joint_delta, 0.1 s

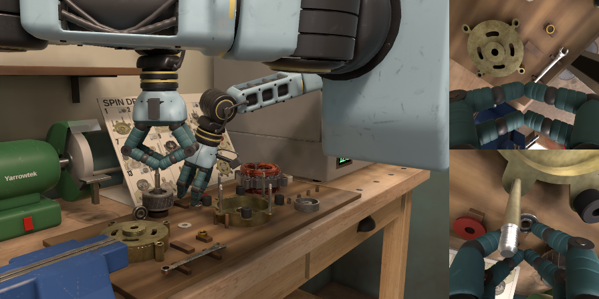R joints 82 25 -100 90 -110 62 131, 534 -32 47, 28 16 -95, -50 87 0, 13, tips 18 -13 131, 19 16 131, -19 6 130, -19 -7 130. L joints 95 56 -93 127 -87 89 -71, 377 169 164, 0 0 -100, -78 -62 0, 0, tips 19 7 108, 19 -7 109, -19 -6 109, -19 7 109. Torso joints 766. Base. Camera -135 573 318, 67 -72 -18, -74 -68 0

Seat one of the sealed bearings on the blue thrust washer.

R501500501501501501500487t500505498i500493497m500496498r500504498 Lt500499499i500501499m500502499r500499499 B500500500
